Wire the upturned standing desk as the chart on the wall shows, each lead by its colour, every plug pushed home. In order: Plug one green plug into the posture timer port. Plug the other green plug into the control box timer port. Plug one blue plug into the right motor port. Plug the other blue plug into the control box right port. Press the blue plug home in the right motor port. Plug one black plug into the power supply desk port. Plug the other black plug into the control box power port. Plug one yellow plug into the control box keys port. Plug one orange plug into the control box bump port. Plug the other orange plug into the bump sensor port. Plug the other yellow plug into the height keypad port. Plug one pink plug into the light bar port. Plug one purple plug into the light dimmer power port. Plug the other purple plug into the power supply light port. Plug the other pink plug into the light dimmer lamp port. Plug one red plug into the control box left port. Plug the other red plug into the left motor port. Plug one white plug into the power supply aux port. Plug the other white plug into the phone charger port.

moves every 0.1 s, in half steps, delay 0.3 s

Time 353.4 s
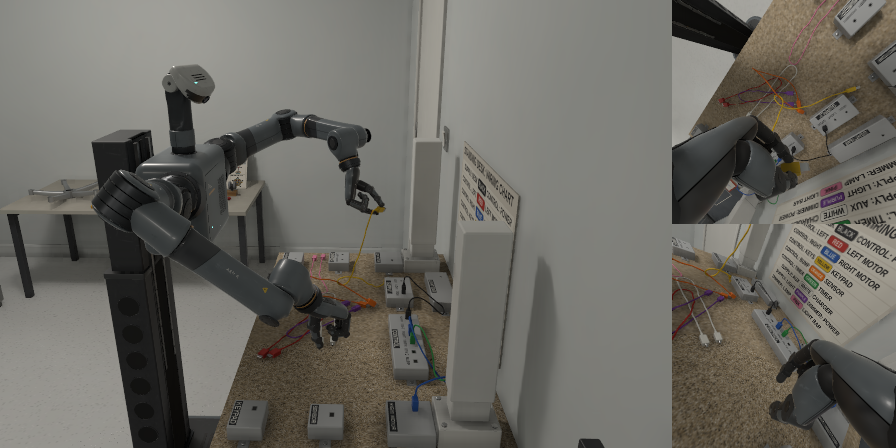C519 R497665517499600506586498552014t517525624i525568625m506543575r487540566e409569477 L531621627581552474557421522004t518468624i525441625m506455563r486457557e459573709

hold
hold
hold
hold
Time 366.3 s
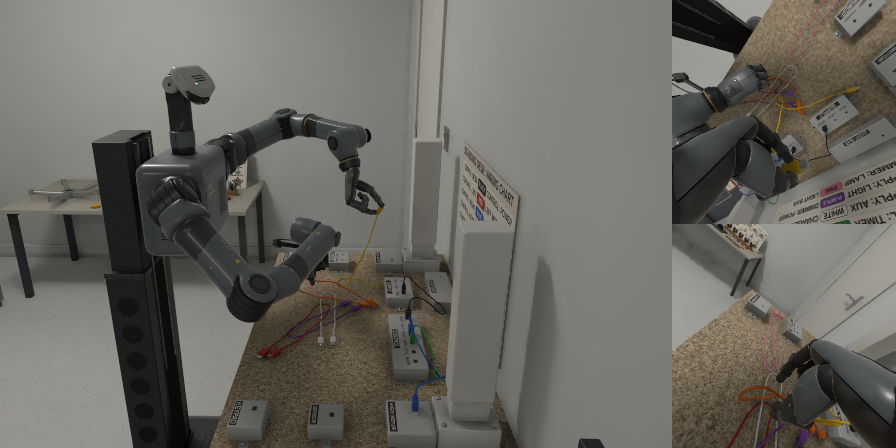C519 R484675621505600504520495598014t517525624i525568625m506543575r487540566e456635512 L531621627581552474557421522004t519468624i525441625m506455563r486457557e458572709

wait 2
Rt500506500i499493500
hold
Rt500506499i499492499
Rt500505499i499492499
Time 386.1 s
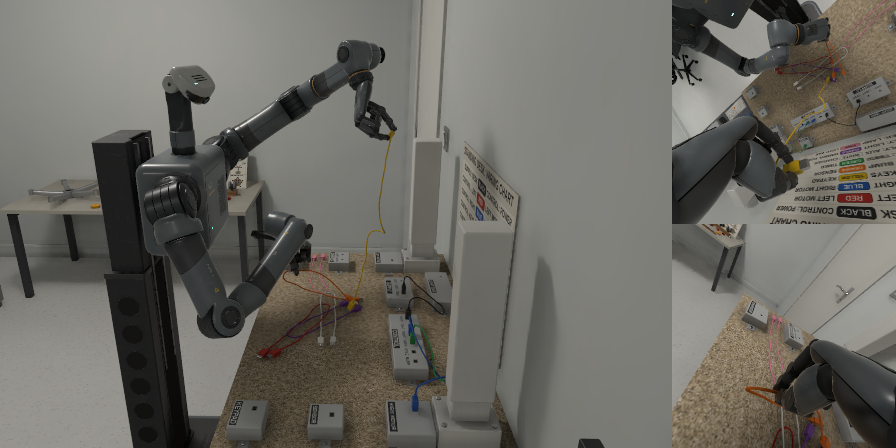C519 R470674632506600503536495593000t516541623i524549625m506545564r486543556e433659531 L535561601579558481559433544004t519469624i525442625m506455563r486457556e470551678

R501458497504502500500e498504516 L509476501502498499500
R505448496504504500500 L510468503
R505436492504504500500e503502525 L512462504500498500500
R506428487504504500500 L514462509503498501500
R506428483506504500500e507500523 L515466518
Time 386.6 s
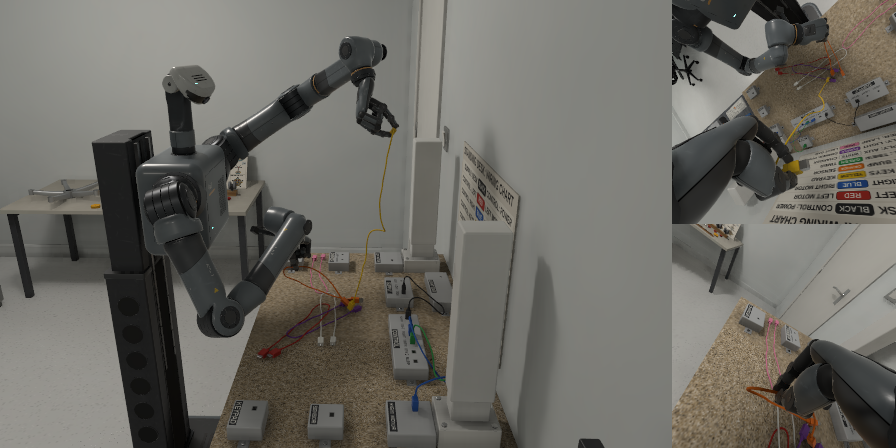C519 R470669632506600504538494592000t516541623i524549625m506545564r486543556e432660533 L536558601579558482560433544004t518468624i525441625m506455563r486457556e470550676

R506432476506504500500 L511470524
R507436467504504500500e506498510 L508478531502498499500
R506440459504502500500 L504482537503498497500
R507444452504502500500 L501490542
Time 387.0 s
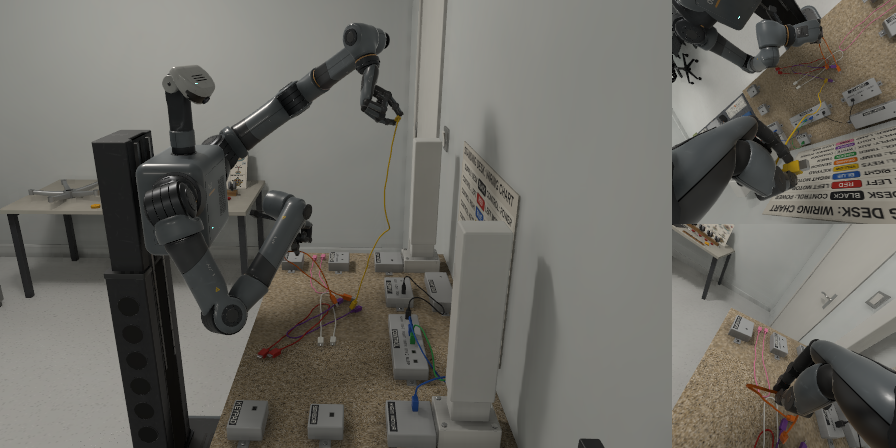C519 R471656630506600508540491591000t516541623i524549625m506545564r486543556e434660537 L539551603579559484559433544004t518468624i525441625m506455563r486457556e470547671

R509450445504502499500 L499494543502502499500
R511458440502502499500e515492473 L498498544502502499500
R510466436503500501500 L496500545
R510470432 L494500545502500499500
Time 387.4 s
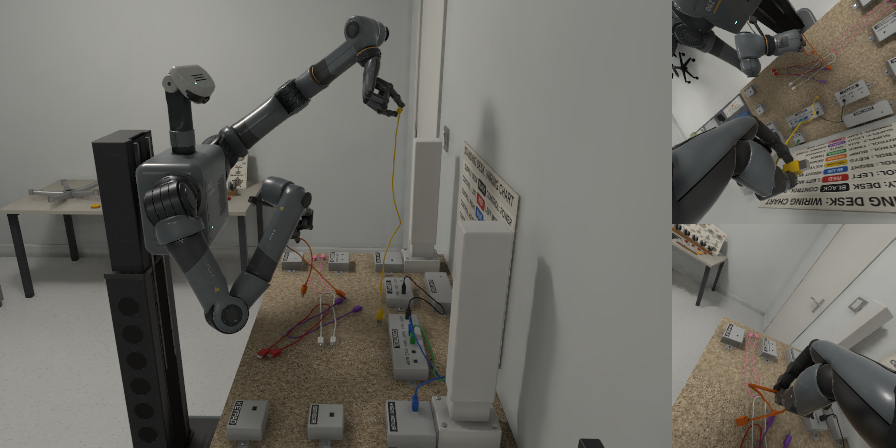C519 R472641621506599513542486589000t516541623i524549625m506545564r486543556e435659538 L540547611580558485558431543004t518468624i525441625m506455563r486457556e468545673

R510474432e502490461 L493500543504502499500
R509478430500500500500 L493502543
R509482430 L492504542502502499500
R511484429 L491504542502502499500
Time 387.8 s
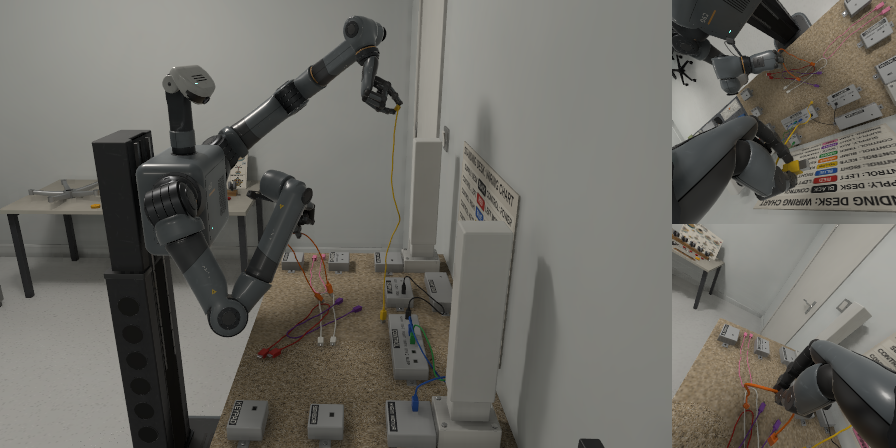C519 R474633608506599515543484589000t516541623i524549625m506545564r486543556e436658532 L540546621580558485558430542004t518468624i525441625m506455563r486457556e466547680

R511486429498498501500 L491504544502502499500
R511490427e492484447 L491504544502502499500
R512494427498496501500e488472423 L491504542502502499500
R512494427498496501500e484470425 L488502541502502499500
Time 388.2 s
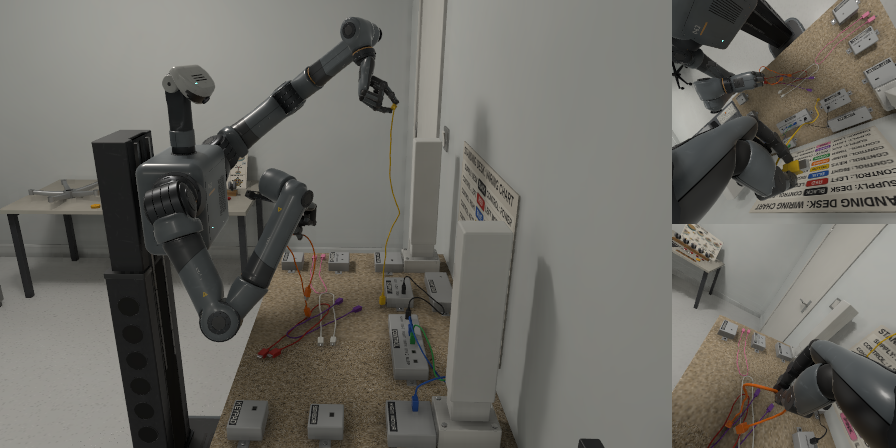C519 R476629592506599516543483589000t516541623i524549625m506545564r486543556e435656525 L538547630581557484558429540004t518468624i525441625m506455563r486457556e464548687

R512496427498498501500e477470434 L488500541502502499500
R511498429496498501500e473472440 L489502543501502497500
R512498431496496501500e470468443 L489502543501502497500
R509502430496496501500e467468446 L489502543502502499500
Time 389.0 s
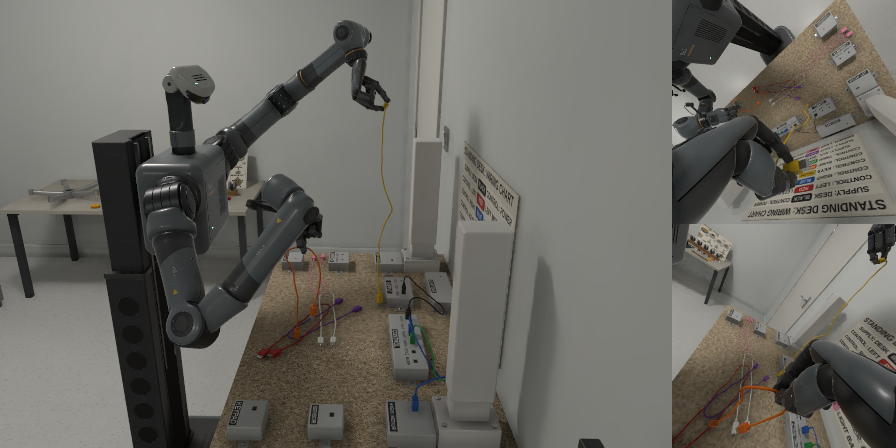C519 R481627561505599513538486591000t516541623i524549625m506545564r486543556e425646499 L534548649582555483557426536004t518468624i525441625m506455563r486457556e456552700

R514510430494494502500e474466465 L489504545502502499500
R515514432494494502500 L490504540502504499500
R515520432494494500500e479476478 L490502536
R514524437494494500500e477470474 L493500531502502499500t503490497i499510497
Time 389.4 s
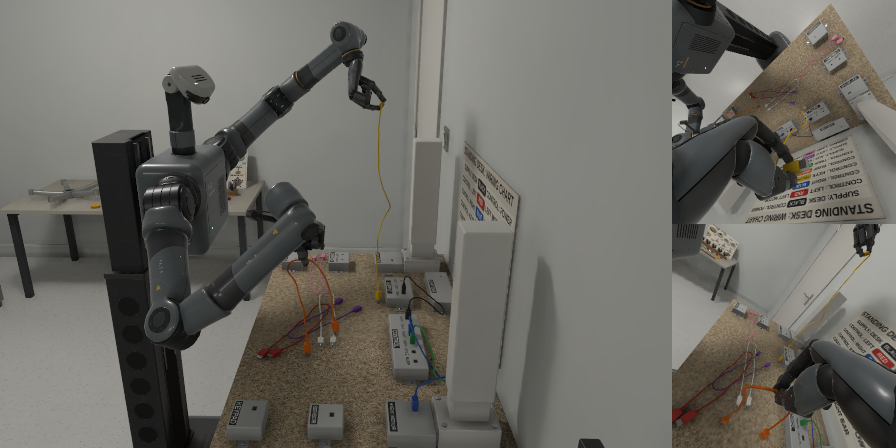C519 R483628545504599510536489593000t516541623i524549625m506545564r486543556e417640491 L532549658582555482557425534004t518468624i525441625m506455563r486457556e452554705

R512524442494494500500 L495502526
R509528456494494500500 L495502519500502500500
R508532471496494501500 L497502514
R505528485 L499500509
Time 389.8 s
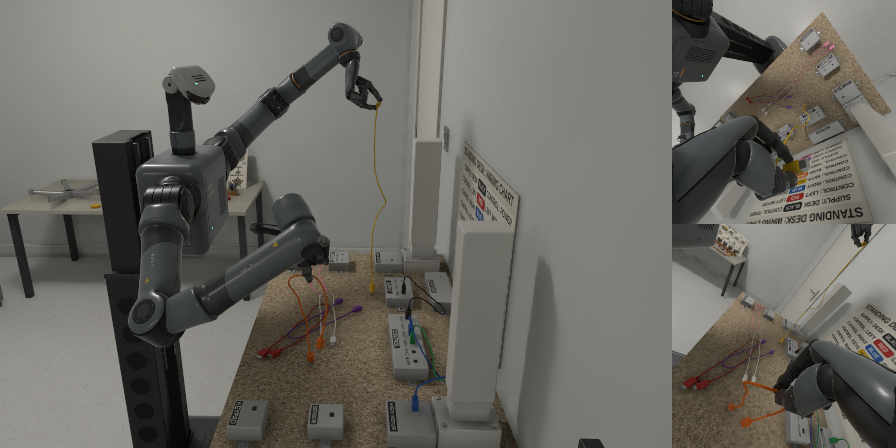C519 R486632530503600507531493595000t516541623i524549625m506545564r486543556e412634485 L531550666582554481558425532003t518468624i525441625m506455563r486457556e448555709

R502522493498498501500
R501512497
R500504500 L497498499499500498500
hold
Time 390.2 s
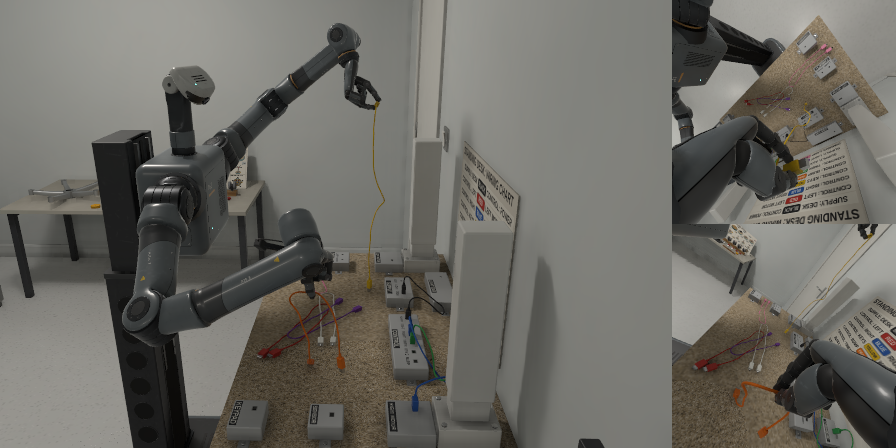C519 R487638523502600504527495596000t516541623i524549625m506545564r486543556e410633485 L530550669582554480558425531003t519468624i525441625m506455563r486457556e447556710

hold
hold
hold
L500500500
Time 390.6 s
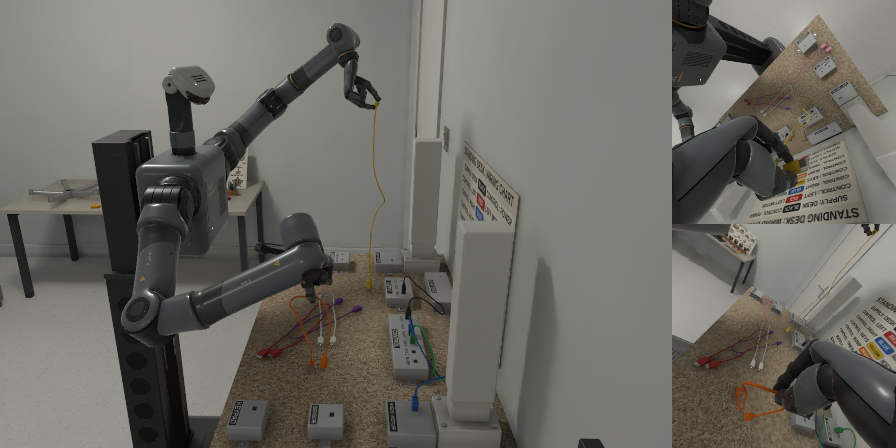C519 R487640523502600504527496596000t516541623i524549625m506545564r486543556e410633485 L530550669582554480557424531003t519468624i525441625m506455563r486457556e447556710

hold
hold
hold
hold
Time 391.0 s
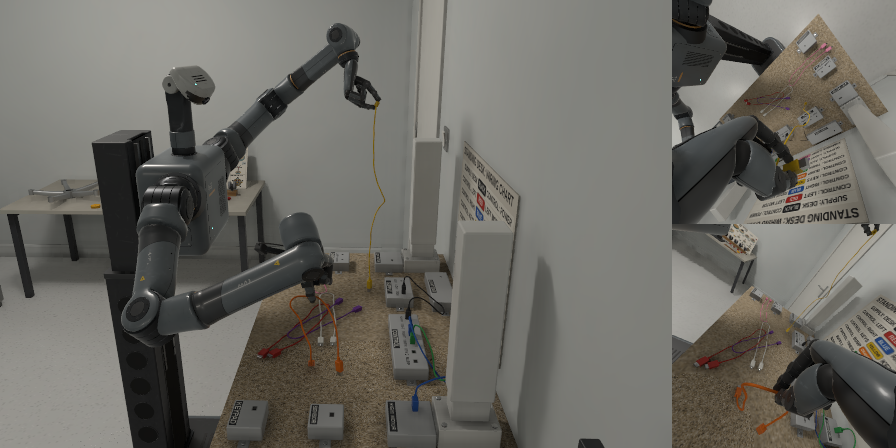C519 R487640523502600504527496596000t516541623i524549625m506545564r486543556e410633485 L530550669582554480557424531003t519468624i525441625m506455563r486457556e447556710

hold
hold
hold
hold
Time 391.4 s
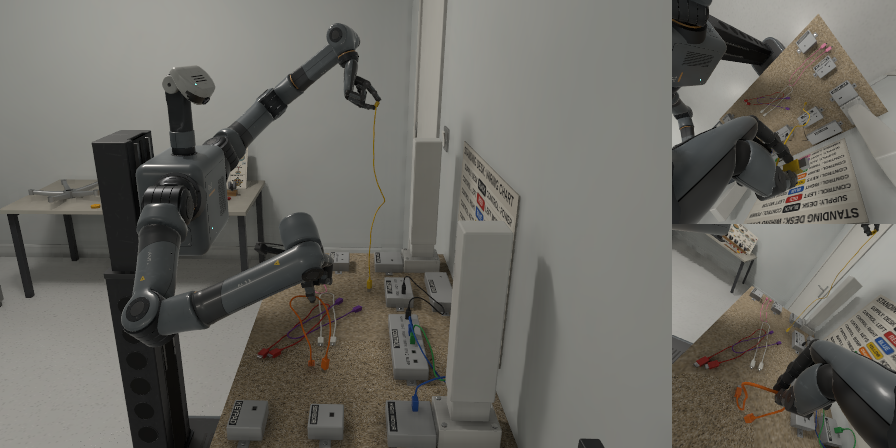C519 R487640523502600504527496596000t516541623i524549625m506545564r486543556e410633485 L530550669582554480557424532003t519468624i525441625m506455563r486457556e447556710

hold
hold
hold
hold
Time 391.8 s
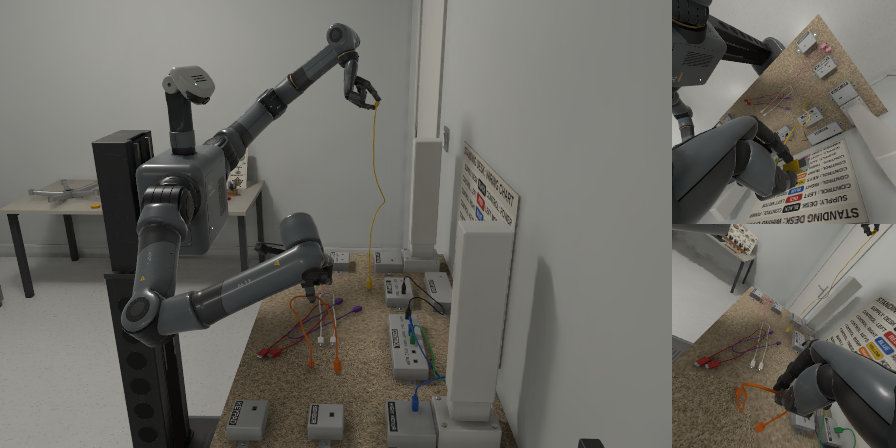C519 R487640523502600504527496596000t516541623i524549625m506545564r486543556e410633485 L530550669582554480557424532003t519468624i525441625m506455563r486457556e447556710

hold
hold
hold
hold
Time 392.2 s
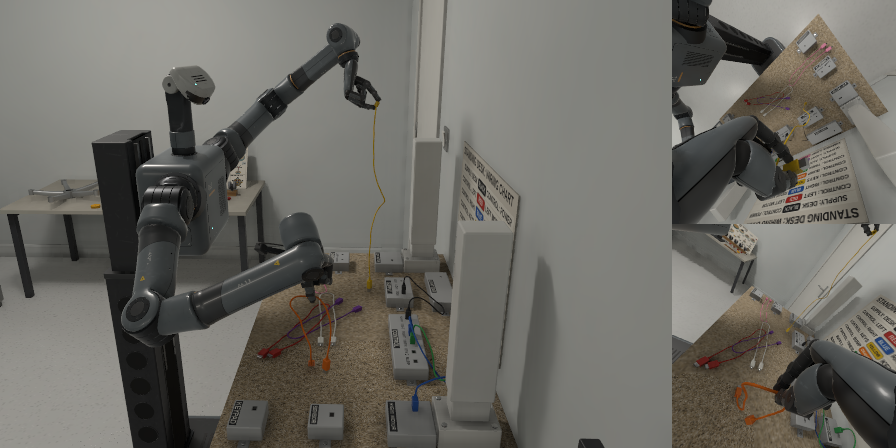C519 R487640523502600504527496596000t516541623i524549625m506545564r486543556e410633485 L530550669582554480557424532003t519468624i525441625m506455563r486457556e447556710

hold
hold
hold
hold
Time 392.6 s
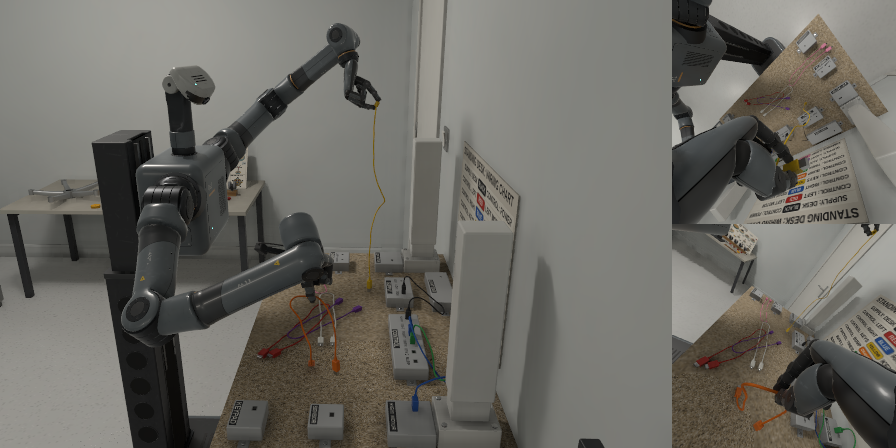C519 R487640523502600504527496596000t516541623i524549625m506545564r486543556e410633485 L530550669582554480557424532003t519468624i525441625m506455563r486457556e447556710

hold
hold
hold
hold
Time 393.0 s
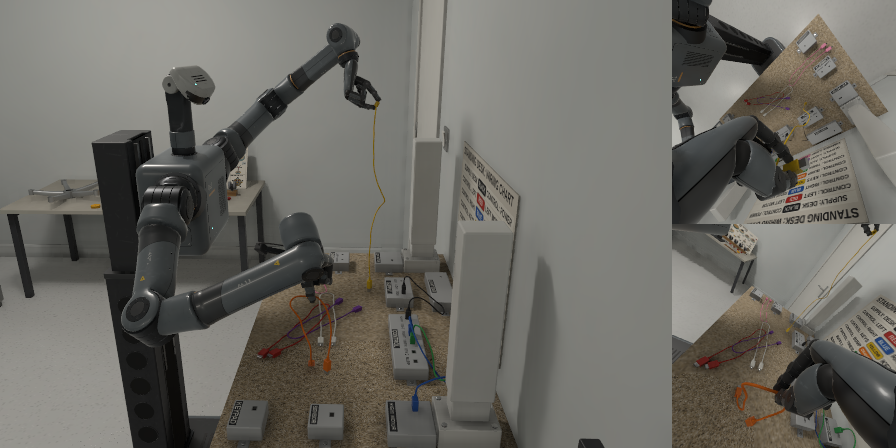C519 R487640523502600504527496596000t516541623i524549625m506545564r486543556e410633485 L530550669582554480557424532003t519468624i525441625m506455563r486457556e447556710

hold
hold
hold
hold
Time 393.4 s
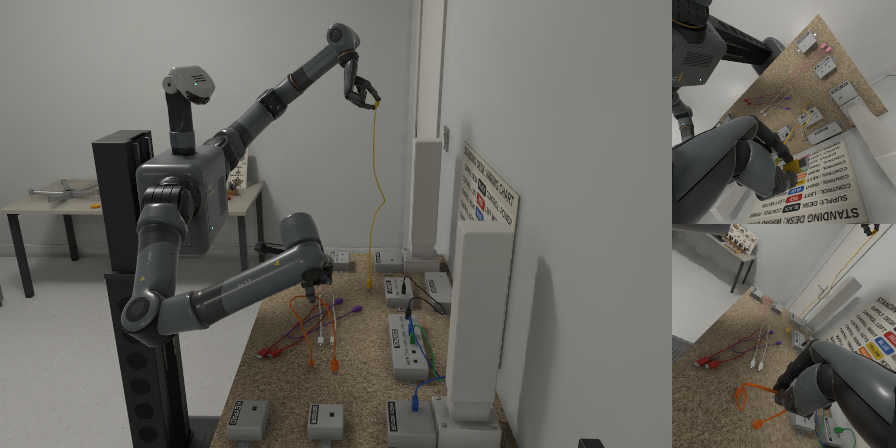C519 R487640523502600504527496596000t516541623i524549625m506545564r486543556e410633485 L530550669582554480557424532003t519468624i525441625m506455563r486457556e447556710

hold
hold
hold
Lt501491498i499511496
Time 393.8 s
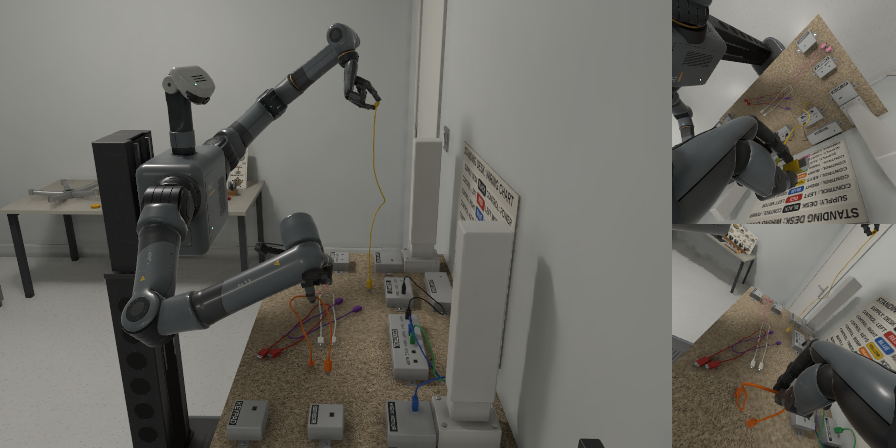C519 R487640523502600504527496596000t516541623i524549625m506545564r486543556e410633485 L530550669582554480557424532003t519468624i525441625m506455563r486457556e447556710

hold
hold
hold
hold
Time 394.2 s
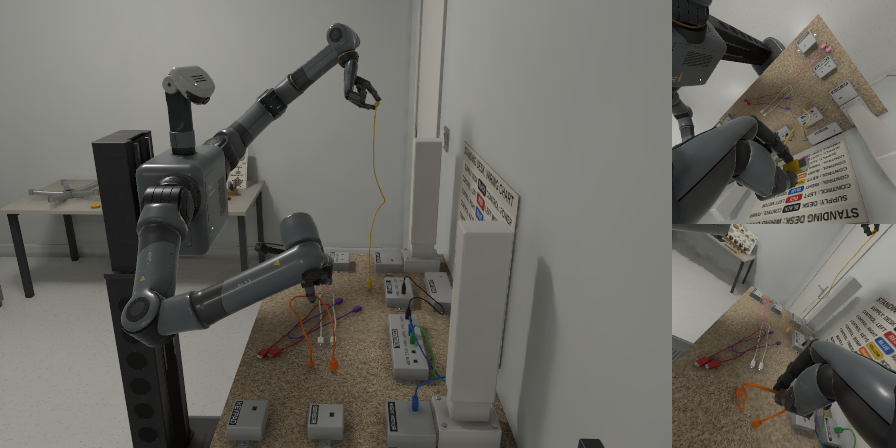C519 R487640523502600504527496596000t516541623i524549625m506545564r486543556e410633485 L530550669582554480557424532003t518468624i525441625m506455563r486457556e447556710

hold
hold
hold
hold
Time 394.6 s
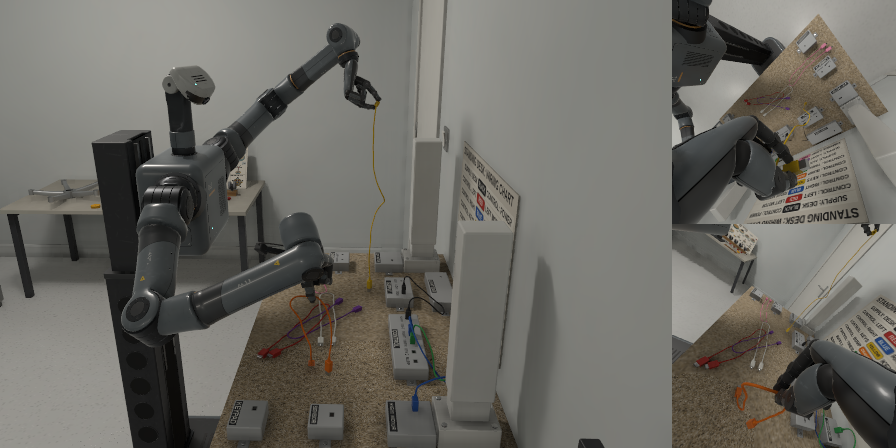C519 R487640523502600504527496596000t516541623i524549625m506545564r486543556e410633485 L530550669582554480557424531004t518468624i525441625m506455563r486457556e447556710

hold
hold
Lt503490497
hold
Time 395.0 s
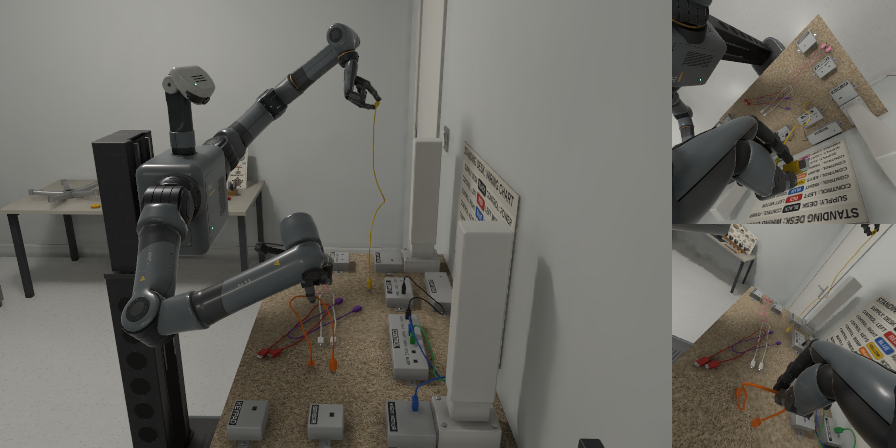C519 R487640523502600504527496596000t516541623i524549625m506545564r486543556e410633485 L530550669582554480557424531004t518468624i525441625m506455563r486457556e447556710

hold
hold
hold
hold
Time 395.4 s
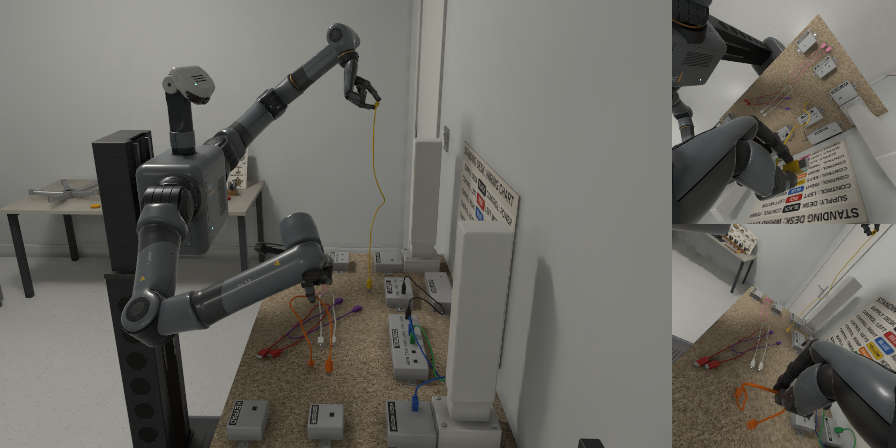C519 R487640523502600504527496596000t516541623i524549625m506545564r486543556e410633485 L530550669582554480557424531003t518468624i525441625m506455563r486457556e447556710

hold
hold
hold
hold
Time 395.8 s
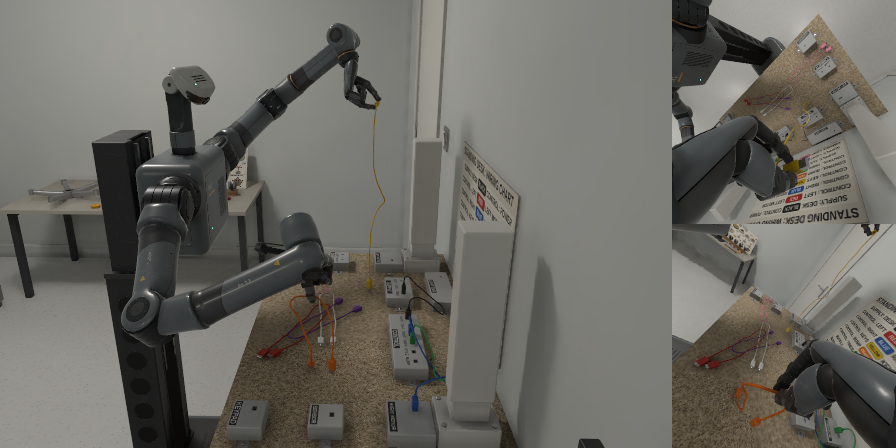C519 R487640523502600504527496596000t516541623i524549625m506545564r486543556e410633485 L530550669582554480557424531003t518468624i525441625m506455563r486457556e447556710

hold
hold
hold
hold
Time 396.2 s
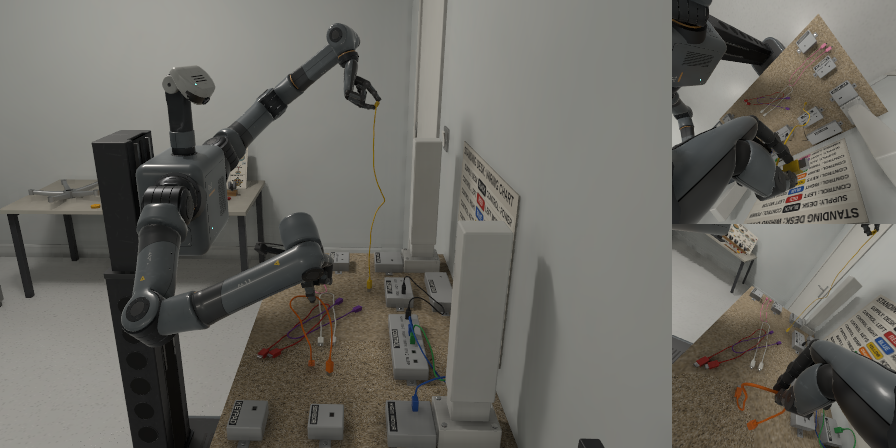C519 R487640523502600504527496596000t516541623i524549625m506545564r486543556e410633485 L530550669582554480557424531003t518468624i525441625m506455563r486457556e447556710

hold
hold
hold
hold
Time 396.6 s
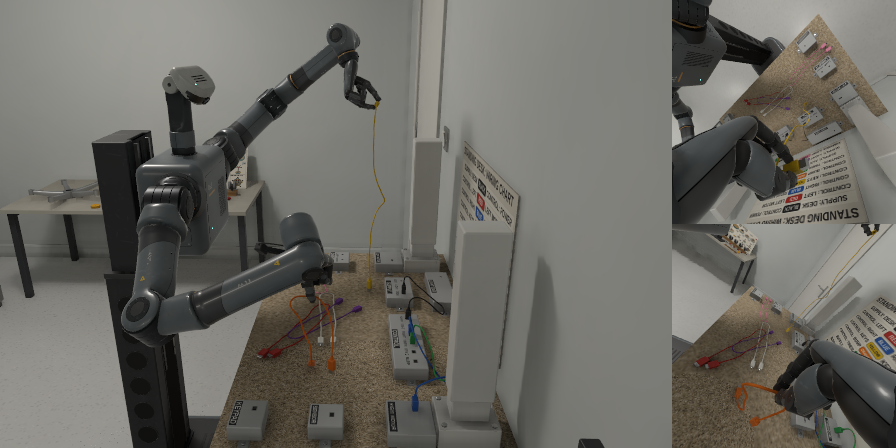C519 R487640523502600504527496596000t516541623i524549625m506545564r486543556e410633485 L530550669582554480557424531003t518468624i525441625m506455563r486457556e447556710

hold
hold
hold
hold
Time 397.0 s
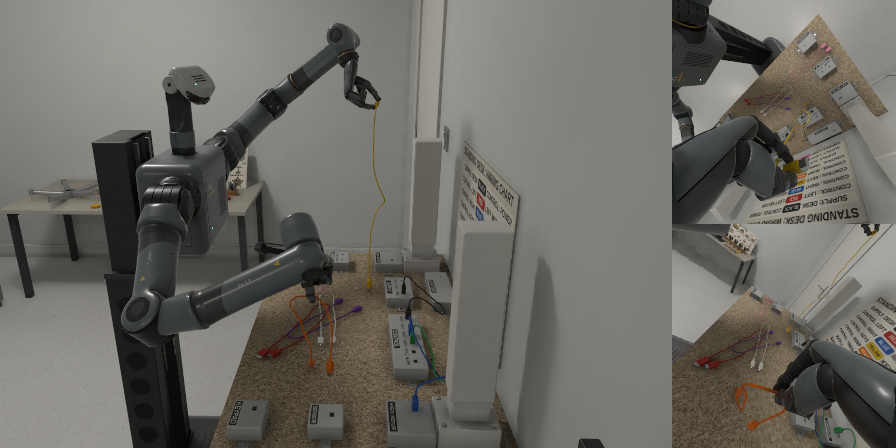C519 R487640523502600504527496596000t516541623i524549625m506545564r486543556e410633485 L530550669582554480557424531003t518468624i525441625m506455563r486457556e447556710

hold
hold
hold
hold
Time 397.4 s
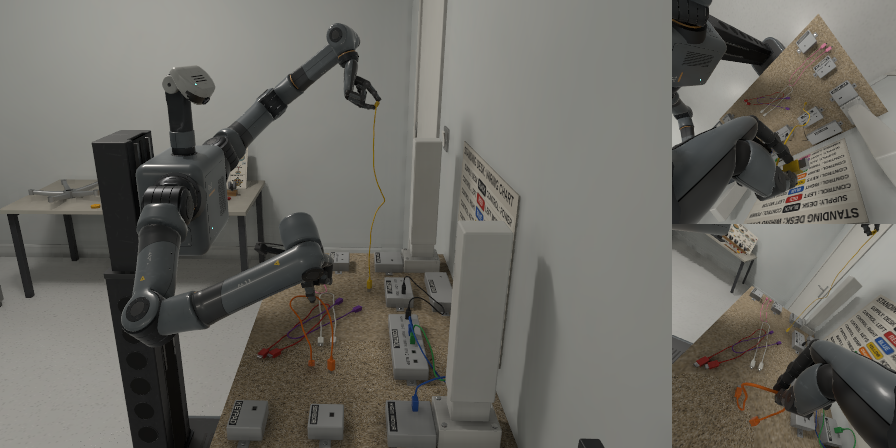C519 R487640523502600504527496596000t516541623i524549625m506545564r486543556e410633485 L530550669582554480557424531003t518468624i525441625m506455563r486457556e447556710

hold
hold
hold
hold
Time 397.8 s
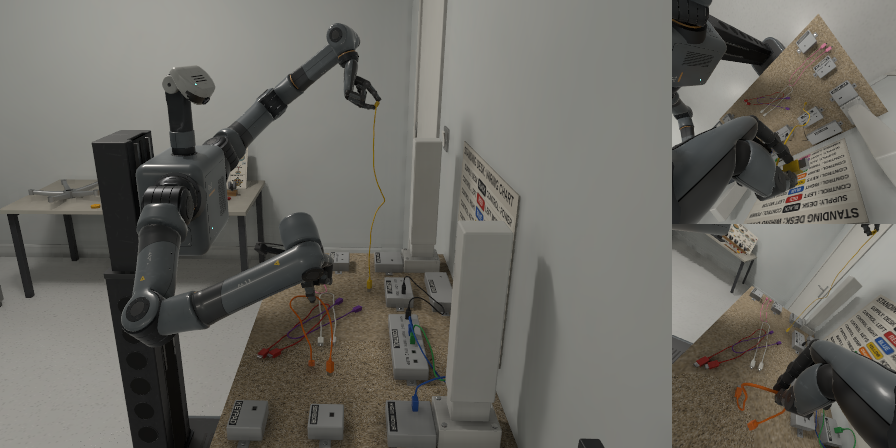C519 R487640523502600504527496596000t516541623i524549625m506545564r486543556e410633485 L530550669582554480557424531003t518468624i525441625m506455563r486457556e447556710

hold
hold
hold
hold
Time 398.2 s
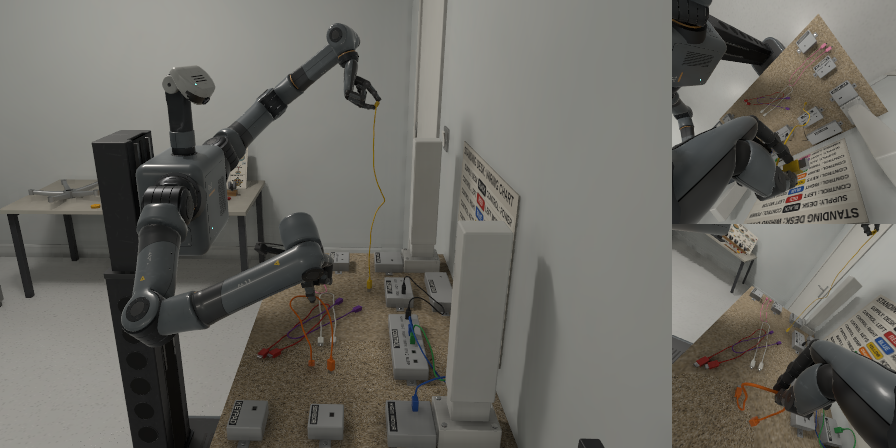C519 R487640523502600504527496596000t516541623i524549625m506545564r486543556e410633485 L530550669582554480557424531003t518468624i525441625m506455563r486457556e447556710

hold
hold
hold
hold
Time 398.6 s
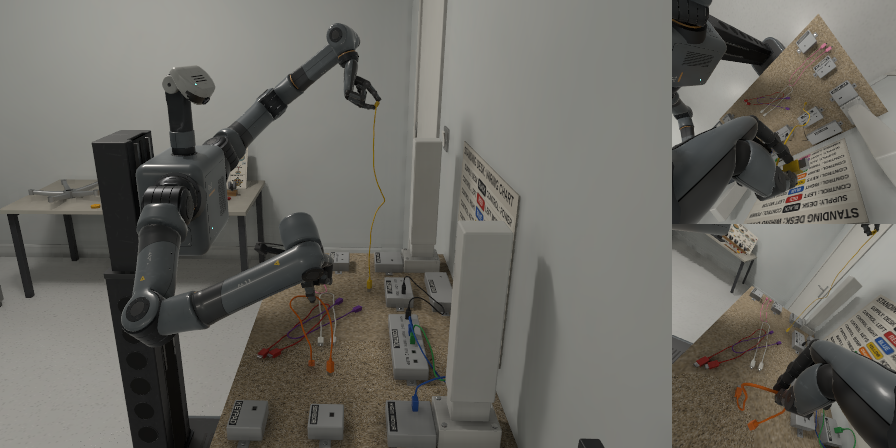C519 R487640523502600504527496596000t516541623i524549625m506545564r486543556e410633485 L530550669582554480557424531003t518468624i525441625m506455563r486457556e447556710

R502504493 L497510493501496502500
R506512487 L495522482500490504500
R511518479 L496534472500484506500e497498503
R515524473 L496542463499480509500
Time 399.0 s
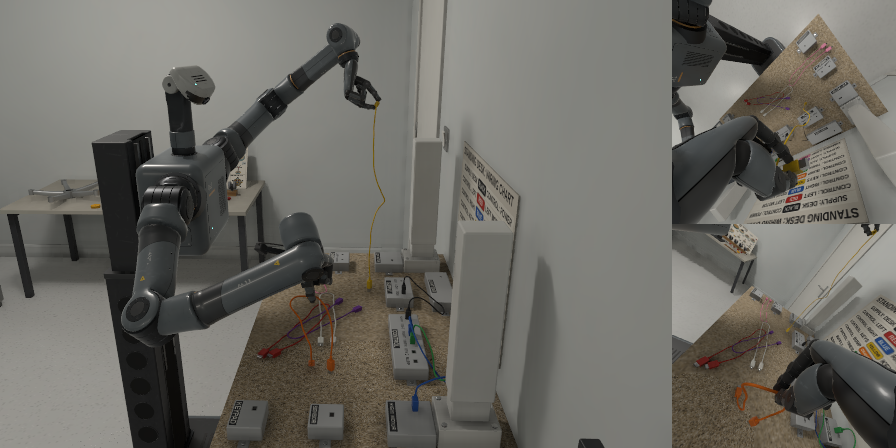C519 R487640523502600504527496596000t516541623i524549625m506545564r486543556e410633485 L530550669582554480557424531003t518468624i525441625m506455563r486457556e447556710

R519530465 L494550455497478510500
R520532462499498498500 L489556450496476512500
R522530462 L489556449496474512500i499512496
R522530462500498500500 L491556448496474512500i499511496
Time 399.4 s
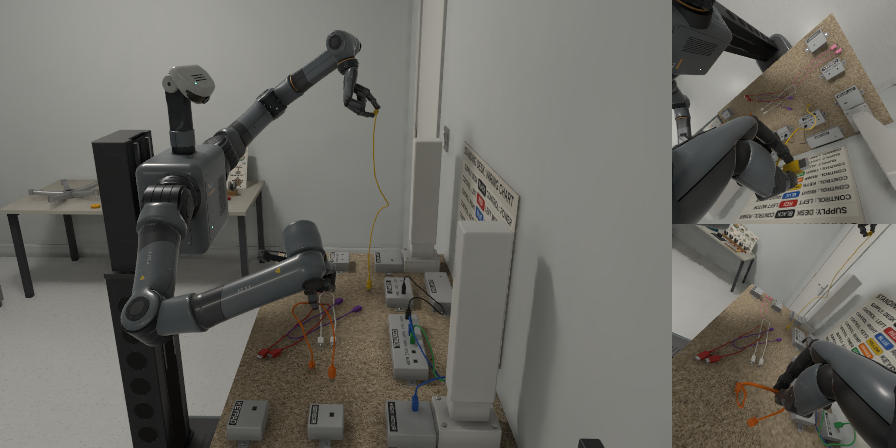C519 R489643519502600504527496596000t516541623i524549625m506545564r486543556e410633485 L529556664581557489557427538003t518468624i525441625m506455563r486457556e446556711

R523530459500498500500 L491554448496474512500
R524530461498496501500e520502503 L491554448494476513500
R525528460498496501500 L489552449494476513500
R526528462499496498500 L489552449494476513500
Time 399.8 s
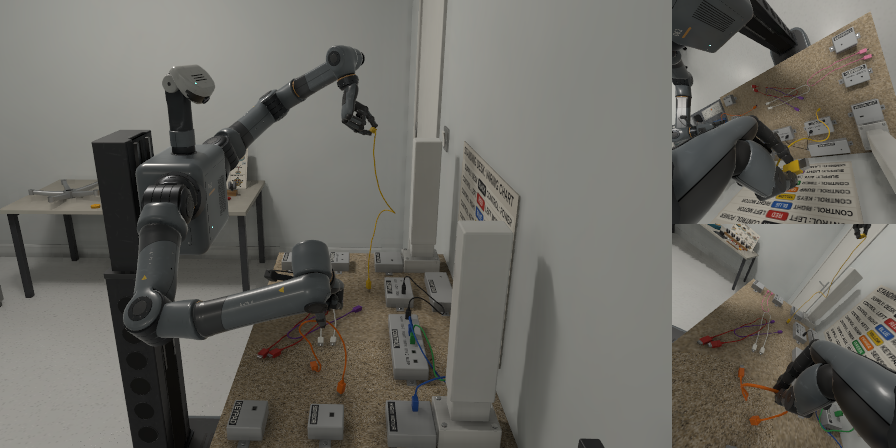C519 R494650510502600504526495597000t516541623i524549625m506545564r486543556e411633485 L526569653577564503554433550004t518468624i525442625m506455563r486457556e449557710

R527528464499496498500 L491554450494474513500
R525530465 L492554447492476514500e524500478
R527530464498496501500 L494552446492476514500
R527532464500494500500 L492552447492476514500t503489497i499511496
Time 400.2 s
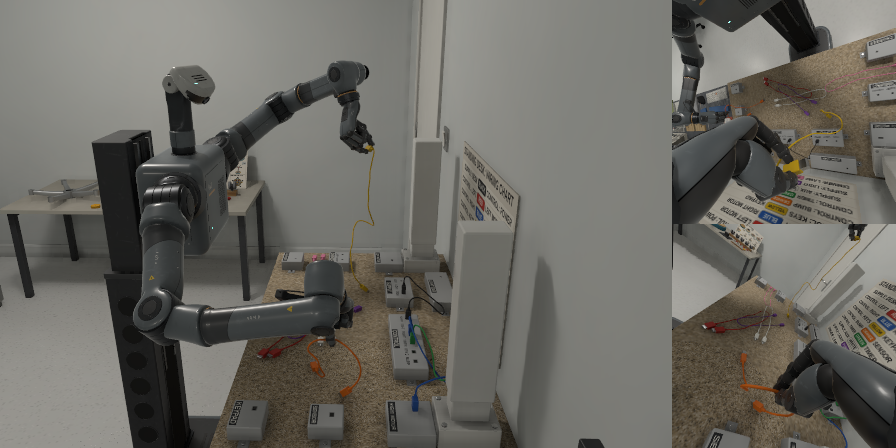C519 R499657502502600504523496597000t516541623i524549625m506545564r486543556e416633485 L523580642569571514550440562004t518468624i525442625m506455563r486457556e454558706

R526532467499494498500 L495552448492476514500t503490497i499510496
R524534467497494499500 L495554448492476514500
R524532467497494499500 L495554448492476514500
R526534467500494500500 L495552448492476514500
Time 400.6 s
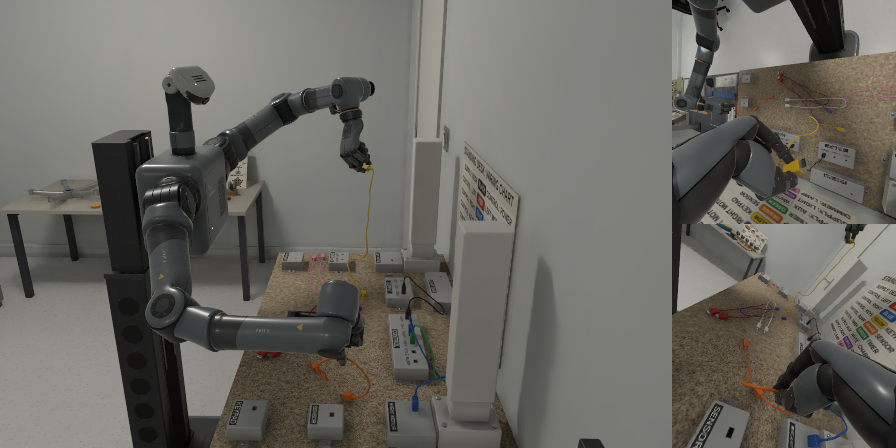C519 R504663495501600504520496598000t516541623i524549625m506545564r486543556e422631486 L521591632559578522544447572004t518468624i525442625m506455563r486457556e460559701

R525536469500492500500 L495552448491476514500
R522538474499492498500 L495554448491476516500
R518540480497492499500 L496552450491478516500t502489497i499511496
R513540484498492501500 L496550450492478514500t502490498i499510497
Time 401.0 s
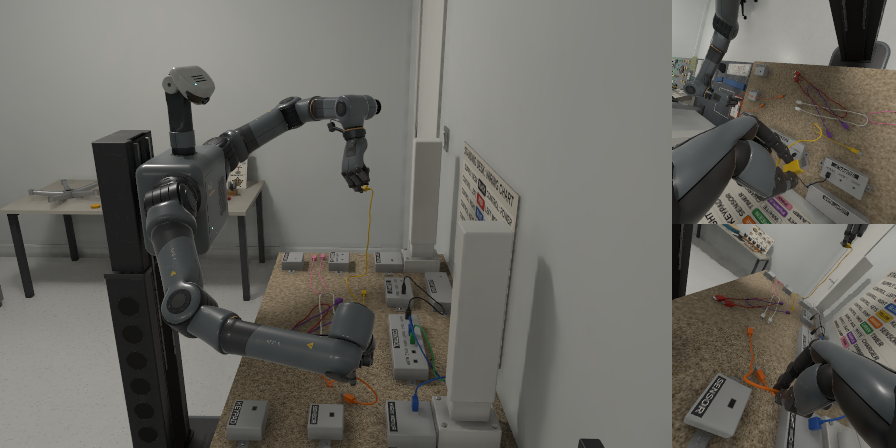C519 R510671486501600504515496599000t516541623i524549625m506545564r486543556e430629487 L519604619544585528533455583004t519468624i525442625m506455563r486457556e466561695

R507532491500494500500 L496550450492476514500t502489497i499511496
R502522495499496498500 L498552449491476514500t502490497i499510496
R499512498 L495552448489478515500t502488496i499512495
L493552449491478514500t502486496i499514495
